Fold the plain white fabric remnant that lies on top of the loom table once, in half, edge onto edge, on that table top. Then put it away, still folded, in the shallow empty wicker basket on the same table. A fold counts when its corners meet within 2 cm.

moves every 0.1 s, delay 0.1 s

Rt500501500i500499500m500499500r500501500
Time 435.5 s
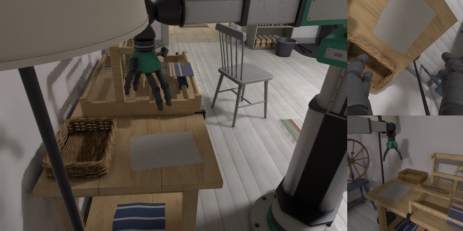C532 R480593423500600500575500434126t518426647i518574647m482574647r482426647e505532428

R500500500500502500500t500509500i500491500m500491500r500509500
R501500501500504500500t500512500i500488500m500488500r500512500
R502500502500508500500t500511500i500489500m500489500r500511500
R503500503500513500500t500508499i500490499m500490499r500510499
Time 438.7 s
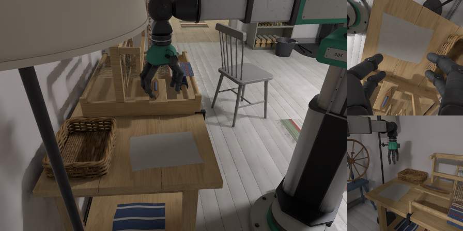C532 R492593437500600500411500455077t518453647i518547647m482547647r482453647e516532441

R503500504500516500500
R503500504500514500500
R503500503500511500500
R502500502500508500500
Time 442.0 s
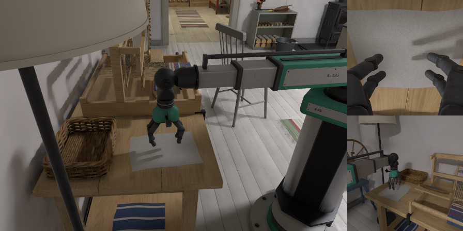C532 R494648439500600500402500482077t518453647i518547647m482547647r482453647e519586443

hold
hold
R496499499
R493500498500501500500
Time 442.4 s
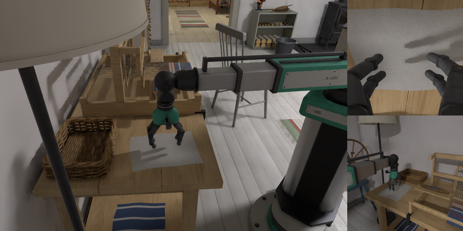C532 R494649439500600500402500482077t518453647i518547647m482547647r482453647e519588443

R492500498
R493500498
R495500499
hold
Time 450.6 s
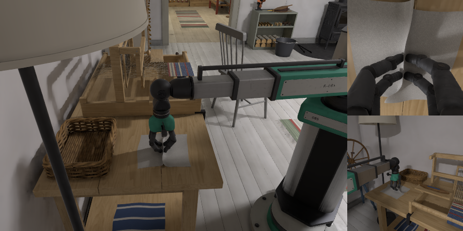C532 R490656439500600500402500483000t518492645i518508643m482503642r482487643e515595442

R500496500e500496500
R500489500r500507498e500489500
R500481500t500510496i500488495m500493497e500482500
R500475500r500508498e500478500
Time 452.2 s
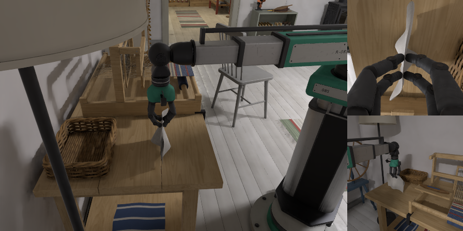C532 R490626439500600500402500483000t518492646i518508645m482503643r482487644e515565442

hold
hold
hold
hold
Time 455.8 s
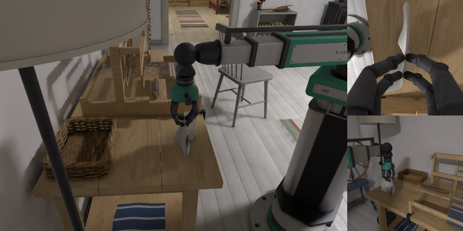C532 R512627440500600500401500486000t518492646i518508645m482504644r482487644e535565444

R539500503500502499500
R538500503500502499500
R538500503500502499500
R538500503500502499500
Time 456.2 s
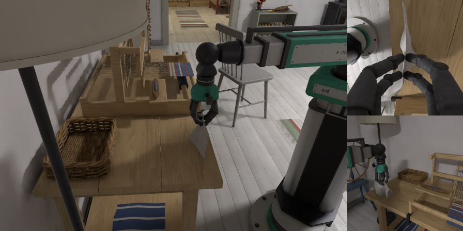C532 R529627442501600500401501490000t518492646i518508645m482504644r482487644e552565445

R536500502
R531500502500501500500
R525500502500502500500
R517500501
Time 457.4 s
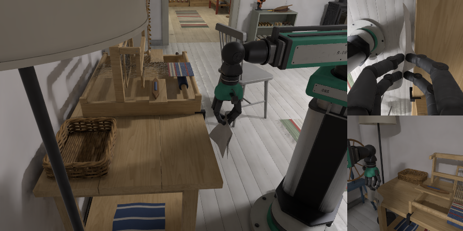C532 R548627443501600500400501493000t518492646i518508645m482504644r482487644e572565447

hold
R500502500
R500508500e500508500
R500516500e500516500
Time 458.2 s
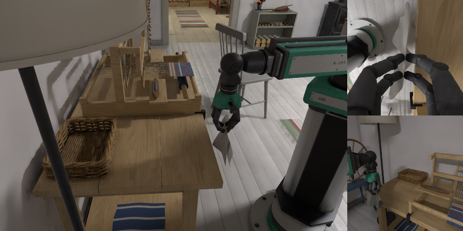C532 R548637443501600500400501493000t518493646i518508645m482504644r482487644e572574447

R500529500e500522500
R500528500e500521500
R500528500e500521500
R500527500e500522500
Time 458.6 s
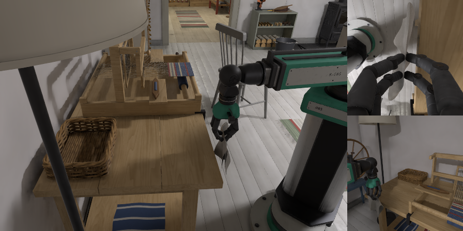C532 R548647443501600500400501493000t518493646i518508645m482504644r482487644e572584447

R500523500e500522500
R500516500e500516500
hold
hold
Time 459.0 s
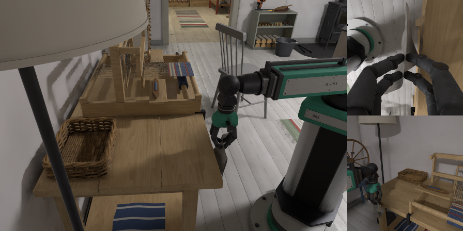C532 R548655443501600500400501493000t518493646i518508645m482504644r482488644e572593447

hold
hold
hold
hold
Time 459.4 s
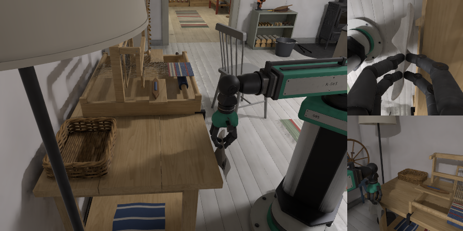C532 R548654443501600500400501493000t518493646i518508645m482504644r482488644e572593447

hold
hold
hold
Rm500490495
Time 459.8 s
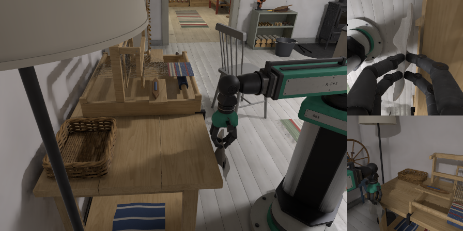C532 R548654443501600500400501493000t518493646i518508645m482504644r482488644e572593447

hold
hold
hold
hold
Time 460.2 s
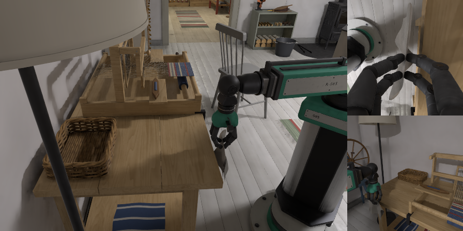C532 R548654443501600500400501493000t518493646i518508645m482504644r482488644e572593447

hold
hold
hold
hold
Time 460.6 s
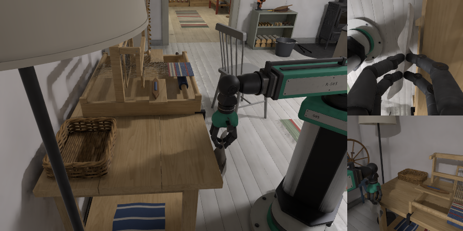C532 R548654443501600500400501493000t518493646i518509645m482504644r482488644e572593447

hold
hold
hold
Rt500511495
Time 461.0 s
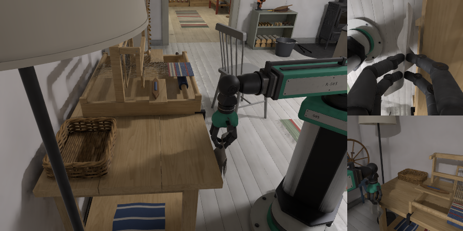C532 R548654443501600500400501493000t518493646i518509645m482504644r482488644e572593447

hold
hold
hold
hold
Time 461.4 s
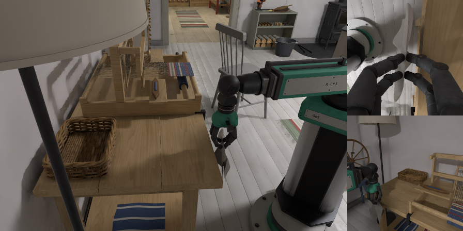C532 R548654443501600500400501493000t518493646i518509645m482504644r482488644e572593447

hold
hold
hold
R496500500
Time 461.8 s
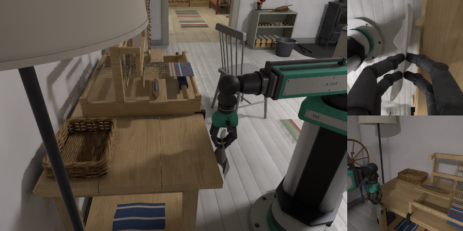C532 R548654443501600500400501493000t518493646i518509645m482504644r482488644e572593447

R491500499
R483500499
R476500498
R469500498
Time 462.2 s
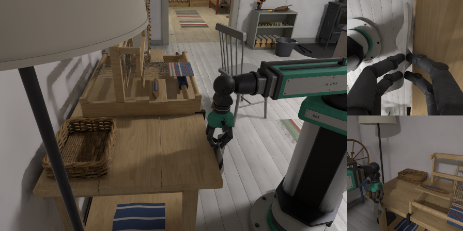C532 R543654442501600500400501493000t518493646i518509645m482504644r482488644e568593447

R466500497
R464500497i500485493
R464500497
R464500498500500499500
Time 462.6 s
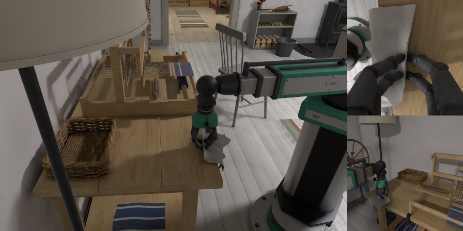C532 R528654441501600500400501493000t518493646i518509645m482504644r482488644e553593445

R464500497500500498500
R464500497500500497500
R464500497500500497500
R465500497501500497500
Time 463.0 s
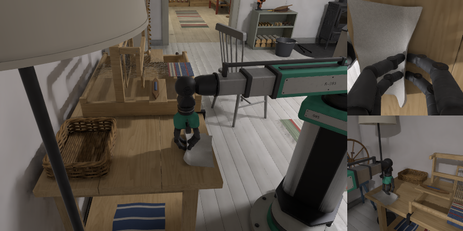C532 R512654440505600500400505493000t518493646i518509645m482504644r482488644e536593444

R466499497501500497500
R471500498500500498500
R477500499500500498500
R485499499
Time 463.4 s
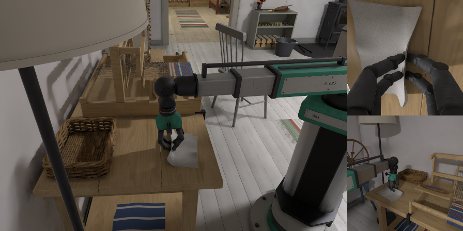C532 R497654439510600501401510493000t518493646i518509645m482504644r482488644e516593442

R491500499
R496500500
hold
hold
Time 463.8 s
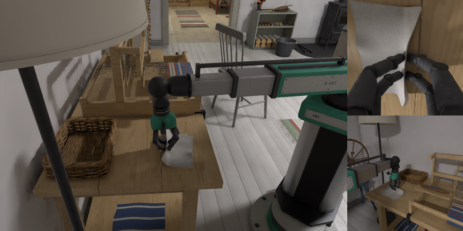C532 R494654439510599501401510493000t518493646i518509645m482504644r482488644e513593442

hold
R504500500
R508500500
R513500501
R518500502500500499500
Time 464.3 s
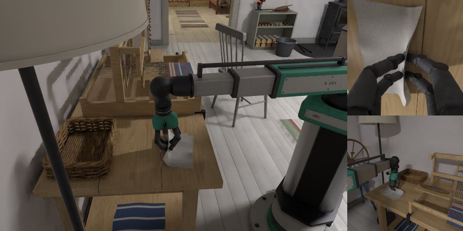C532 R497654439510600501401510493000t518493646i518509645m482504644r482488644e515593442

R519500502
R517500501
R512501500
R507500500
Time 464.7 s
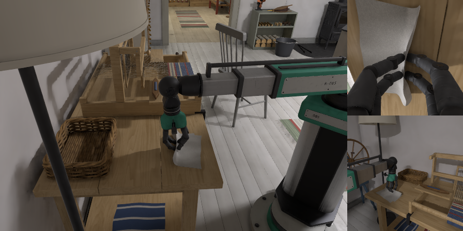C532 R505654440511599501401511493000t518493646i518509645m482504644r482488644e522593443

R503500500
hold
hold
hold
hold
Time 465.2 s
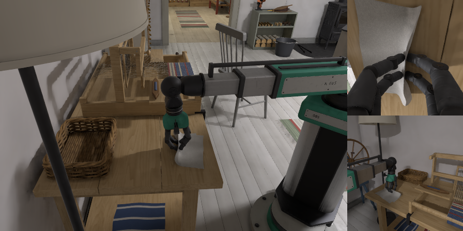C532 R506654440511599501401511493000t518493646i518509645m482504644r482488644e524593443

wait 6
R498500501500499500500
R496500502500497500500
R493500502500494500500
R491500503500492500500
R489501504500490500500
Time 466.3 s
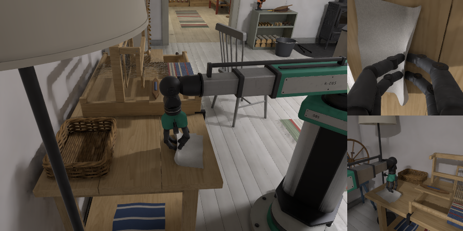C532 R504654440511599501401511488000t518493646i518509645m482504644r482488644e522593443

R489500504500489500500
R489500504500489500500
R489500504500490500500
R490501503500491500500
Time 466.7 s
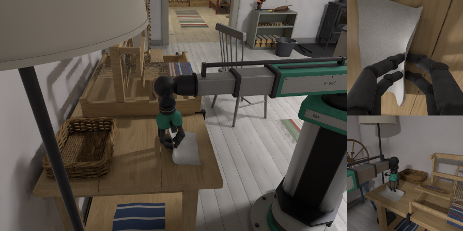C532 R499654442510599503405511472000t518493646i518509645m482504644r482488644e518593444

R491500503500492500500
R494500502500494501500
R496500501500496501500
hold
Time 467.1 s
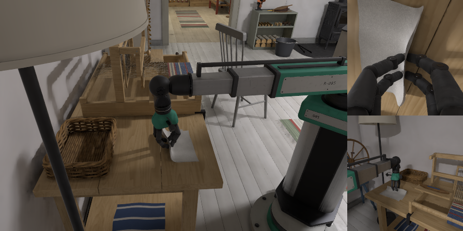C532 R495654443510599504408511461000t518493646i518509645m482504644r482488644e514593444

hold
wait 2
Rt500503498i500494497m500498499r500503499
Rt500489500i500509500m500514502r500491501
Rt500479500i500520501m500525502r500483502
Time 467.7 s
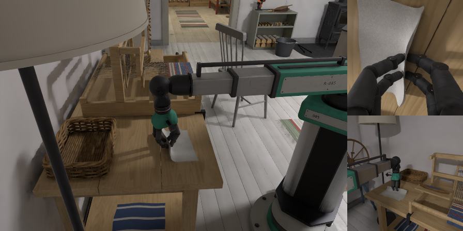C532 R495654443509599504409510460000t518492646i518508645m482504644r482488644e514593444

Rt500478501i500523502m500525503r500483503
Ri500516501m500517501
Rt500495500
Rt500499500i500502500r500498500
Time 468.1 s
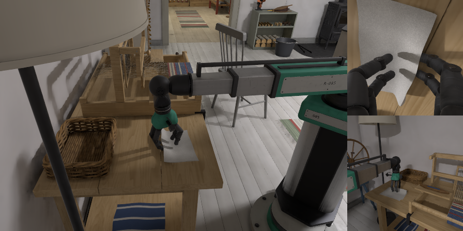C532 R495654443509599504409510460043t518470646i518529647m482529647r482471647e514593444

hold
hold
R499500503500502500500
R497500506500503500500
R495500511499505499500
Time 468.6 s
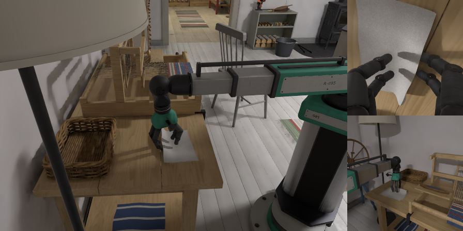C532 R495654444509599504408510462044t518470646i518530647m482530646r482470647e514593444

R493500515499508499500
R492500517500509500500
R492500517501509500500
R493500516500509500500
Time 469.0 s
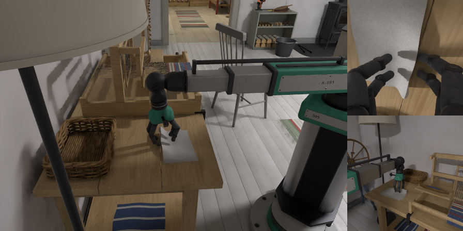C532 R492654451510599502405511472044t518470646i518530647m482530646r482470647e511593451

R494500514500508500500
R496500510500505500500
R497500506500503500500
hold
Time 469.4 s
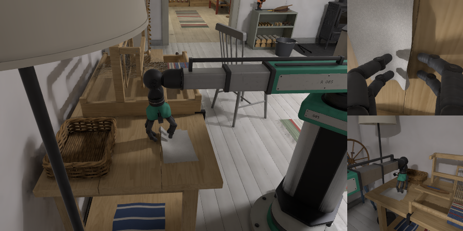C532 R489654456511599501402511482044t518470646i518530647m482530646r482470647e508593456

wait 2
Rt500505500i500495500m500495500r500506500
hold
Ri500495500
Rt500504500i500495500m500495500r500506500
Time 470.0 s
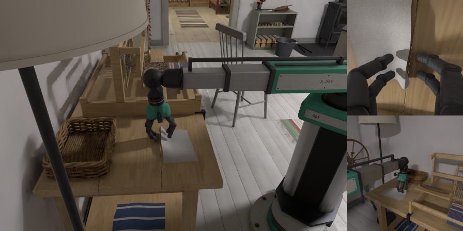C532 R489654456511599501402511483038t518473646i518527647m482527646r482474647e508593457

Rt500504500i500495500m500495500r500506500
Rt500504500i500495500r500506500
Rt500504500i500495500m500495500r500506500
Rt500504500i500495500m500495500r500506500
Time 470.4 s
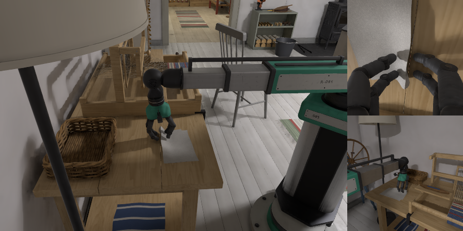C532 R489654456511599501402511483027t518478646i518522646m482522646r482480647e508593457

Rt500504500i500495500r500506500
Rt500504500i500495500m500495500r500506500
Rt500504500i500495500m500495500r500506499
Rt500504500i500495500r500506499
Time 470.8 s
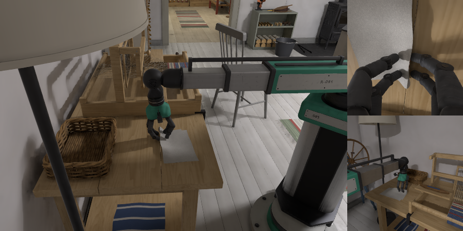C532 R489654456511599501402511483016t518484646i518515647m482516646r482487647e508593457

Rt500504500i500495500m500495500r500506500
Rt500504500i500495500m500495500
Rt500504500i500495500m500495500r500505500
Rt500504500i500495500m500495500r500506500
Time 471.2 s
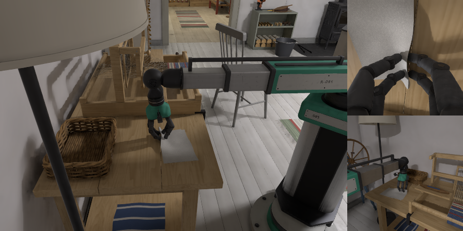C532 R489654456511599501402511483007t518488646i518511647m482512647r482493647e508593457

Rt500504500i500495500m500495500r500506500
Rt500504500i500495500m500493499r500506499
Rt500505500i500494500m500492499
Rt500506499i500493499m500496498r500504498
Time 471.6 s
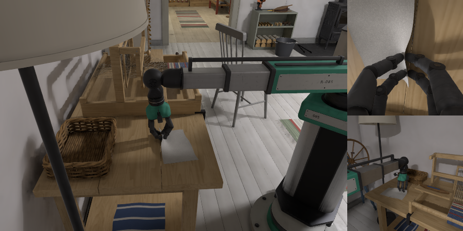C532 R489654456511599501402511483000t518491648i518507648m482511649r482494648e508593457

Rt500503499i500495498m500494498r500506498
Rt500508496i500488494m500486494r500514494
Rt500512494i500481490m500480491r500520491
Rt500515493i500478489m500477489r500523489
hold
Rt500512494i500482490m500480490r500518490
Rt500499498i500497496m500494496r500502496
Rt500486499i500515498m500511498r500484498
Rt500481500i500521499m500517499r500478499
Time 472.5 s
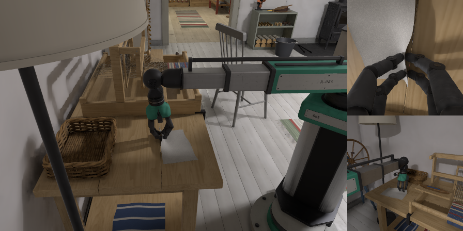C532 R489654456511599501402511483000t518491646i518507647m482510647r482494647e508593457

Rt500482500i500522500m500519500r500477500
Rt500491500i500513500m500511500r500487500
Ri500505500r500495500
hold
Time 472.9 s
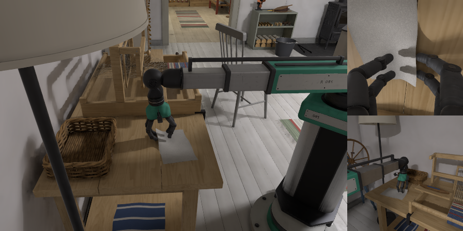C532 R489654456511599501402511483040t518472646i518528646m482528646r482472646e508593457

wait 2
R500500499
R501500496
R502500492500499500500
R504500487501498500500
R505500483501498500500
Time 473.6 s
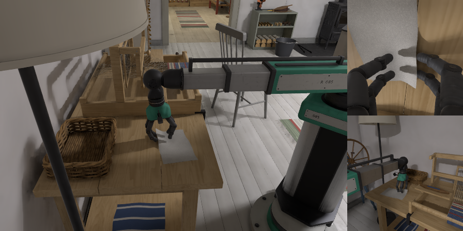C532 R490654455511599501402511482041t518471647i518529646m482528646r482472647e508593455

R505500482500497500500
R504500484
R504500484500498501500
R504500487
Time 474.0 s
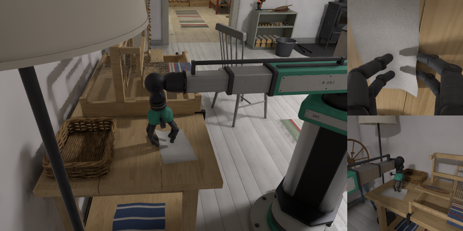C532 R492654446510599502403511478041t518471647i518529646m482528646r482472647e511593447

R503500493500499500500
R501500496
hold
hold
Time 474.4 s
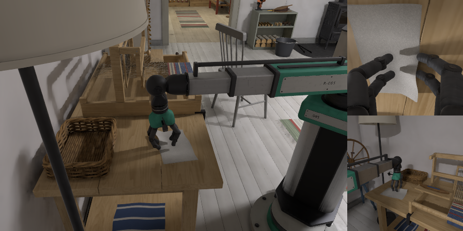C532 R493654443510599503403510477041t518471647i518529646m482528646r482472647e511593445

hold
Ri500507501m500497501r500503501
hold
Ri500507501
Ri500506500m500497501r500503501
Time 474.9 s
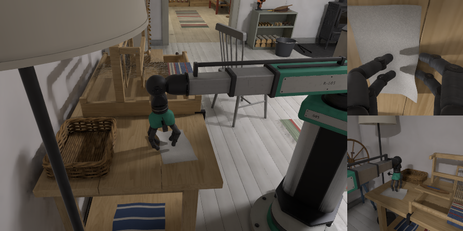C532 R493654443510599503403510477046t518471647i518534647m482526647r482474647e511593445

Ri500506500m500497501r500503501
Ri500505500m500497501r500503501
Ri500505499m500496500r500504500
Ri500505499m500496500r500505500
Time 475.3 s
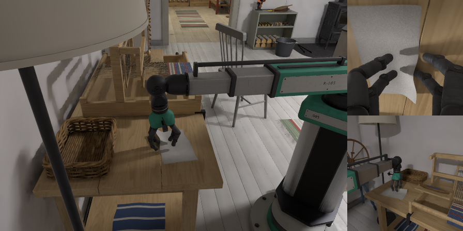C532 R493654443510599503403510477052t518471647i518540647m482523648r482477648e511593445

Rm500495500r500505500
Rm500495500r500505500
Ri500501500m500495499r500505499
Rm500495499r500506499
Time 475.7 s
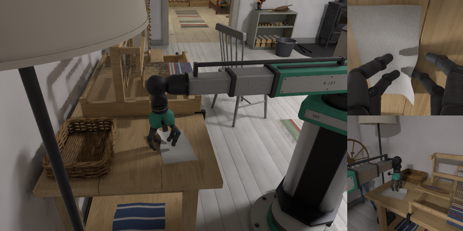C532 R493654443510599503403510477057t518471647i518544646m482517648r482483648e511593445

Rm500495499r500506499
Rm500495499r500505499
Rm500495499r500504499
hold
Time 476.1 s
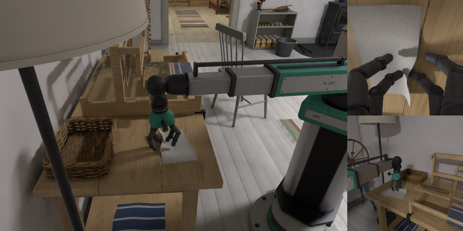C532 R493654443510599503403510477057t518471647i518544646m482512647r482489647e511593445

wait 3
Rt500502500i500497500
Rt500504502i500494500
Ri500497501
Rt500504501i500497501
